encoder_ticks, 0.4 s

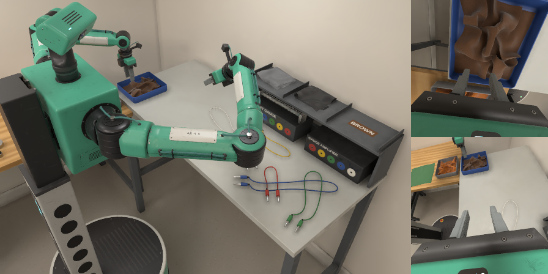R joints 88 48 -77 101 125 -63 -43, 582 -99 1136, -4 77 -63, 100 2 -3, 43. L joints 87 80 -95 111 87 -81 31, 492 463 936, 1 -1 -100, 0 -100 1, 41. Torso joints 642. Base. Camera -242 -1069 1891, 49 60 -64, 77 -63 0
3051,2600,1168,3199,3468,1334,1561,43,3036,2953,965,3308,3035,1124,2406,41,642,0,0,2048

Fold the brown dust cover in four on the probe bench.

3050,2600,1168,3199,3468,1334,1561,43,2997,2984,949,3306,3017,1167,2376,41,642,0,0,2048
